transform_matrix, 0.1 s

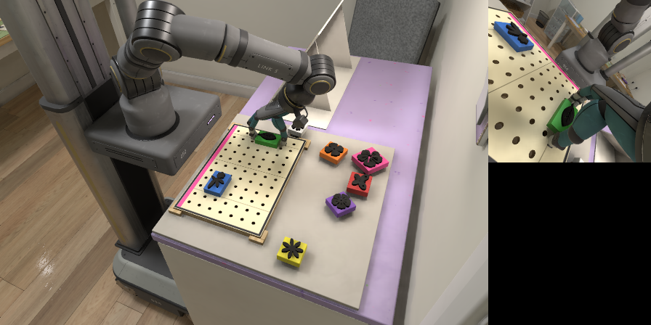R 394 27 38, 0 0 -100, -100 0 0, 66, tips 13 0 105, 18 78 105, 4 79 105. Camera 645 -577 608, -34 62 -70, 91 41 -7
matrix: 0.003 -1.000 0.001 0.394 -1.000 -0.003 0.001 0.027 -0.001 -0.001 -1.000 0.038; gripper: 0.066; thumb: 0.013 0.000 0.105; index: 0.018 0.078 0.105; middle: 0.004 0.079 0.105

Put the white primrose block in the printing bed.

matrix: 0.003 -1.000 0.001 0.395 -1.000 -0.003 0.001 0.030 -0.001 -0.001 -1.000 0.062; gripper: 0.064; thumb: 0.013 0.003 0.105; index: 0.018 0.076 0.105; middle: 0.004 0.076 0.105
